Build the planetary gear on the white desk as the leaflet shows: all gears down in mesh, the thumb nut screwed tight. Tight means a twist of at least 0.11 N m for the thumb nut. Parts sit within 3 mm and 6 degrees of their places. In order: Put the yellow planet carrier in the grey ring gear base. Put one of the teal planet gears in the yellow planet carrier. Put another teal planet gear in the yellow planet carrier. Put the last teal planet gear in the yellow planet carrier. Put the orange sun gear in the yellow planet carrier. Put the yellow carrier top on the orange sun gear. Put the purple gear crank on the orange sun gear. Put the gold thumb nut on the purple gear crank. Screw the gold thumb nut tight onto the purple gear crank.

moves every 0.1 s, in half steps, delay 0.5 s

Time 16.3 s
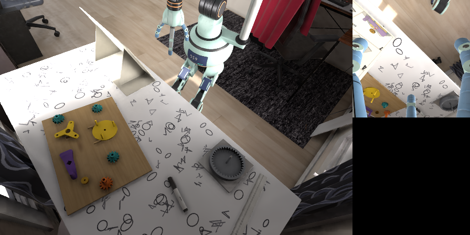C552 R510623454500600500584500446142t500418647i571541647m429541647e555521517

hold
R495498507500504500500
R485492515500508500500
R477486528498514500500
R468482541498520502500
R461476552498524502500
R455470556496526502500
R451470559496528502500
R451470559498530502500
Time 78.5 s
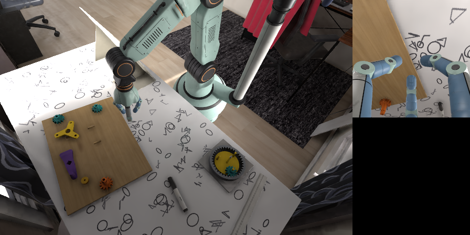C552 R467657375501600499595499468035t500474647i522513646m478513646e532549414

R417502538
R423506537502502502500
R433512532
R452528523
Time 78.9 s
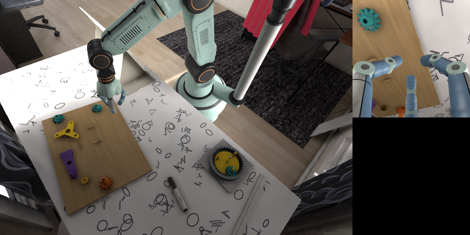C552 R450657384501600499594499467035t500474647i522513646m478513646e522552411

R469544515
R487544507
R496536502
R502520500
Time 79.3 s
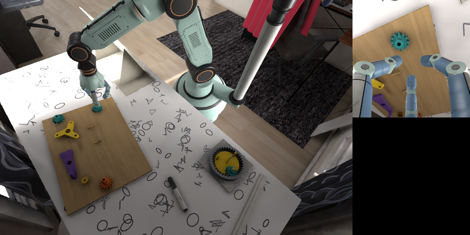C552 R433658392501600500594499466035t500474647i522513646m478513646e510556409

hold
hold
hold
R500508498
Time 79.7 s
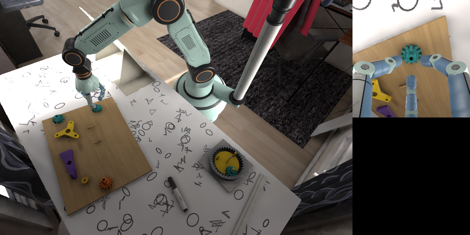C552 R427667395501600500594499465035t500474647i522513646m478513646e501561409

R500516498
R500522500
R500522502
R500516500
R500508500
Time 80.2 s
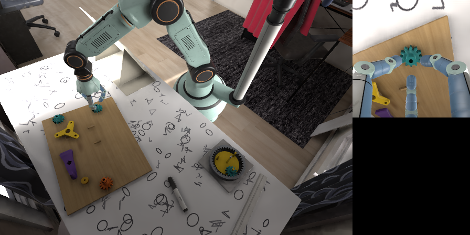C552 R427668395500600500594500465035t500474647i522513646m478513646e500561408

R500506500
R500506500
hold
hold
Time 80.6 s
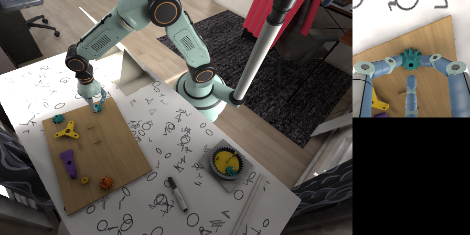C552 R427673395500600500594500465035t500474647i522513646m478513646e499563408

hold
Rt500505500i496498500m504498500
hold
Rt500505500
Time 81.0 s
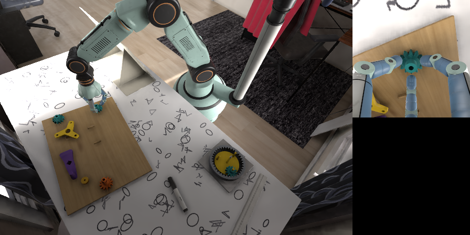C552 R427674395500600500594500465035t500474647i522513646m478513646e498563408

Rt500505500i496498500m504498500
Rt500505500i496498500m504498500
Rt500505500m504498500
Rt500505500i496498500m504497500
Rt500505500i496498500m504497500
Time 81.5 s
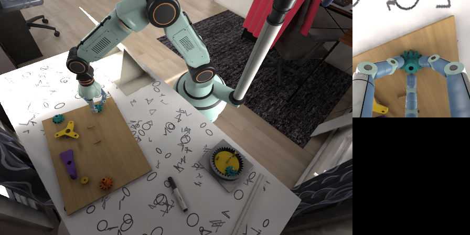C552 R427674395500600500594500465028t500478647i519511646m481511646e498563408

Rt500501500i496498500m501499500
Rt500506497i493496496m507496496
Rt500512493i486492491m514492491
Rt500517491i481489487m520488487
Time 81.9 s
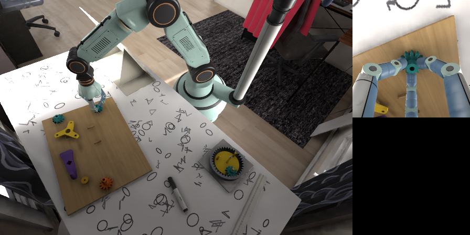C552 R427674395500600500594500465018t500484647i516509646m485509646e498563408

Rm519489488
Rt500515492
hold
hold
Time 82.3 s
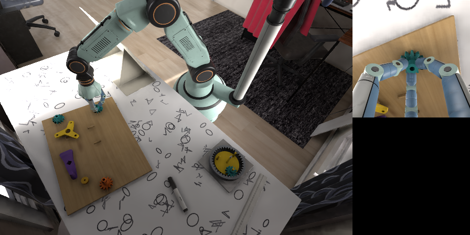C552 R427674395500600500594500465015t500486647i514508647m486508646e498563408

R500494500
R500488500
R500476500
R500468500
R500466502
R500470502
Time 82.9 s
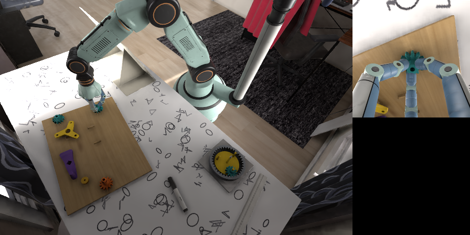C552 R427674395500600500594500465013t500487646i513508646m487508646e498563408

R498482500
R498494500
R500500500
hold
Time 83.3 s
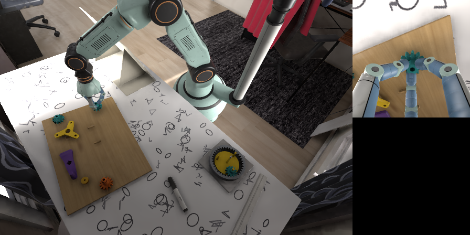C552 R427670395500600500594500466013t500487646i513508646m487508646e500562408

R502498500
R510488497
R520478494
R535468491
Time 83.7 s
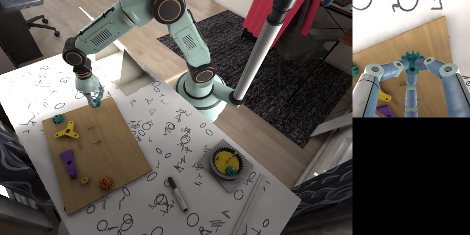C552 R427665395500600500594500465013t500487646i513508646m487508646e502561409

R551464485
R566470478500498500500m520490488
R576482473
R582490470
R583494468
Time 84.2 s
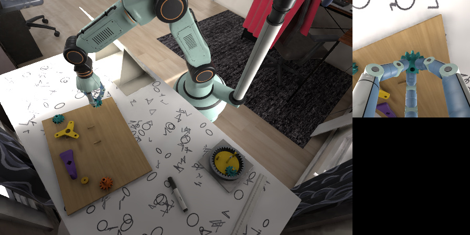C552 R429663395500600500594500466013t500487646i513508646m487508646e504559409

R583498468
R583500468500498498500
R585500468
R586498470
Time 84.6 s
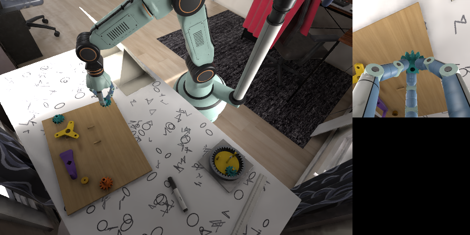C552 R442657390499600500594501466013t500487646i513508646m487508646e517553410

R583496468
R583496466
R583496466498498498500
R581496466
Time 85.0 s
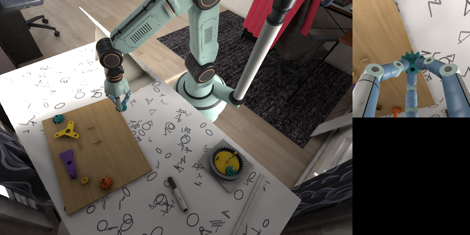C552 R461656384499600501594501467013t500487646i513508646m487508646e530549414

R581496466
R585498468
R585498468
R585500466
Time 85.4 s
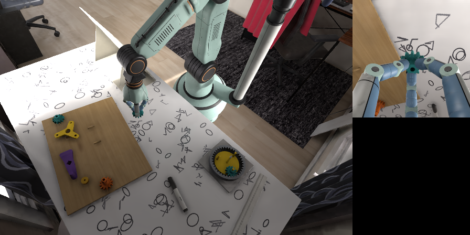C552 R479656377499600501594501467013t500487646i513508646m487508646e539547420

R585500466500498498500
R585502466
R587500466498498496500
R587498466
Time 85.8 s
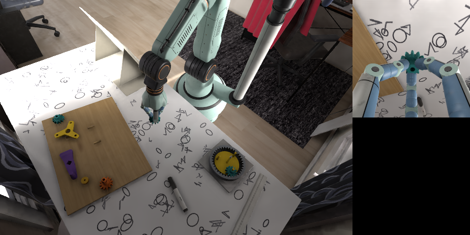C552 R498655370499600500595501468013t500487646i513508646m487508646e543546428

R587498466
R587498464
R587498464
R585498466
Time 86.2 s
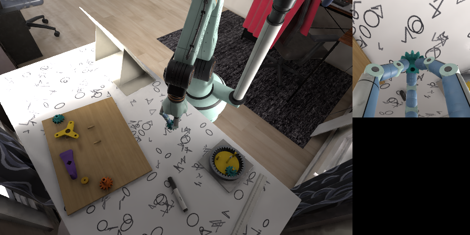C552 R516655363499600500595501469013t500487646i513508646m487508646e539546433

R585500468500498498500
R587502468
R585500468
R585500466
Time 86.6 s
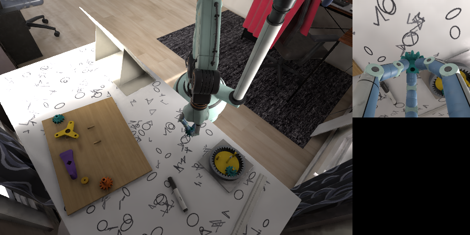C552 R535655356499600499595501469013t500487646i513508646m487508646e534546430

R585500468
R584502470500498498500
R570514473
R552526479
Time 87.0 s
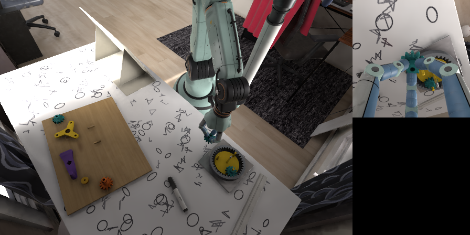C552 R554655349499600500595501470013t500487646i513508646m487508646e532547421

R531532487
R513532493
R506522497
hold
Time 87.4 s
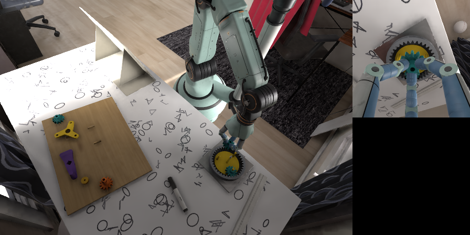C552 R572655343499600500596501471013t500487646i513508646m487508646e536549410

hold
Ri481491489
hold
R498504500500502500500
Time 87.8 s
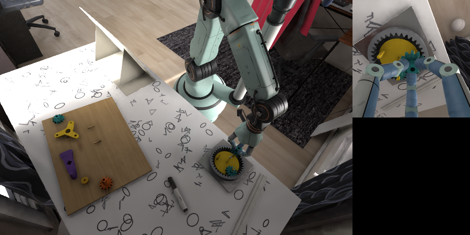C552 R580661340500600500596500471013t500487646i513508646m487508646e541551402

R498508500
R498510500500502500500
R500508502
R500508500
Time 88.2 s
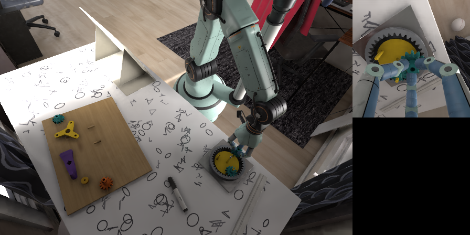C552 R580662340500600499596500471013t500487646i513508646m487508646e541552402

R500506500
R500506500
R500506500
R500508498
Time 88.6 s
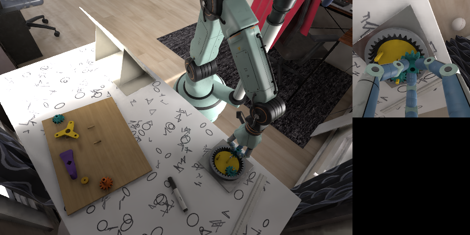C552 R580663340500600499595500470013t500487646i513508646m487508646e541552401

R500508500
R498508500
R498510500
R500510500
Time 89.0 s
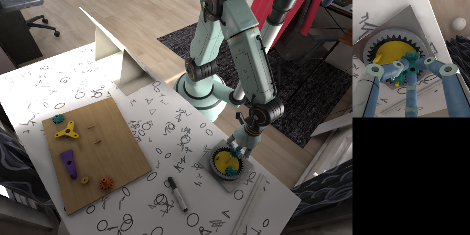C552 R580665340500600499595500470013t500487646i513508646m487508646e541552400

R500508500
R500508500
R500510498
R500512498
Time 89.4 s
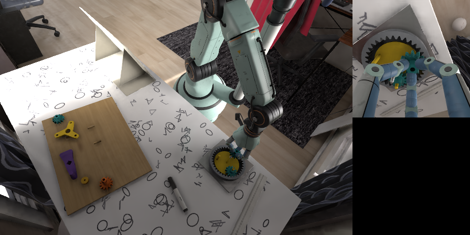C552 R580666340500600499595500470013t500487646i513508646m487508646e542552399

R500510500
R500510500
R498510500
R498510500
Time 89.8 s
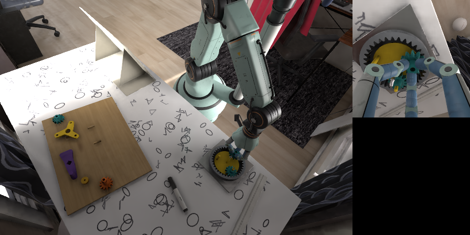C552 R580668340500600499595500470013t500488646i513508646m487508646e542553398

R498508500
R500510500
R500510500
hold
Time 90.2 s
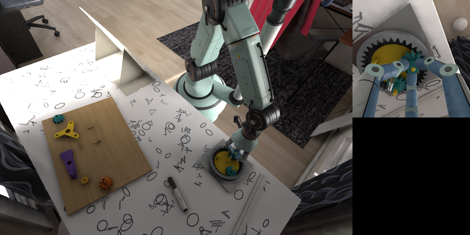C552 R580671340500600499595500470013t500488646i513508646m487508646e543553397

R500500500
hold
hold
hold
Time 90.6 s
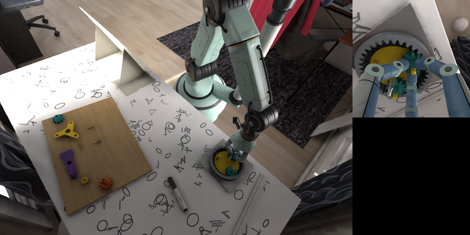C552 R580673340500600499595500470013t500488646i513508646m487508646e543554396

hold
hold
Rt500507497i490494495m510494495
Rt500501500i499500500m501500500
Rt500498500i502501500m498501500
R500502498t500496500i503502500m497502500
Rt500491500i506503500m494503500
Rt500491500i507503500m494503500
Rt500494500i504502500m496501500
Rt500498500i501500500
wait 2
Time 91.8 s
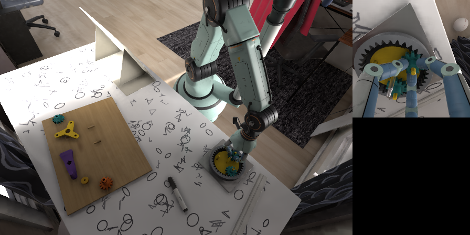C552 R580673340500600499595500470018t500485646i516510646m485510646e543554396

R498484500t500499500
R498468500t500498500i501501500m498501500
R498450502
R494440503t500498500i502501500
R478442506m499501500
